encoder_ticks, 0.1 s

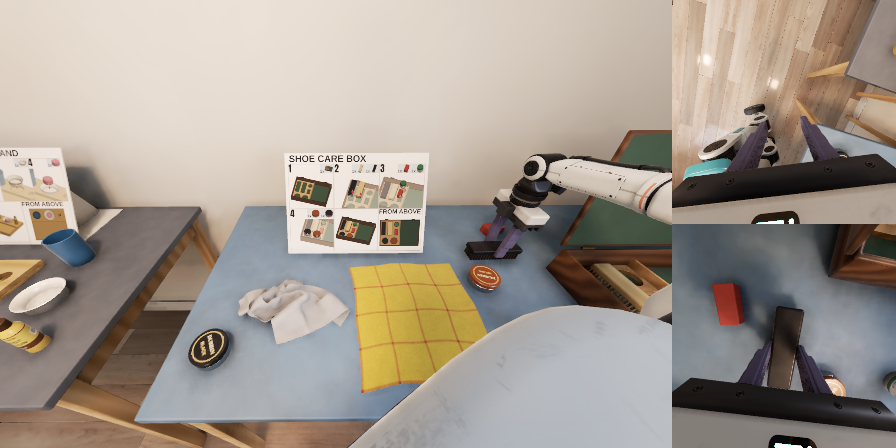R joints 92 95 -107 68 95 -76 93, 291 -705 35, -1 0 -100, -87 50 0, 45. L joints 139 79 -125 135 -75 93 -42, 302 314 182, 0 0 -100, 100 -9 0, 61. Torso joints 365. Base. Head -32 40. Camera 142 -45 524, 65 -41 -64, -53 -85 0
3100,3128,828,2822,3130,1179,3102,45,3627,2949,623,3578,1196,3109,1569,61,365,0,0,2048,1683,2503

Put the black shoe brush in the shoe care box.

3105,3133,840,2827,3122,1164,3104,31,3627,2950,622,3579,1196,3110,1569,61,365,0,0,2048,1685,2503
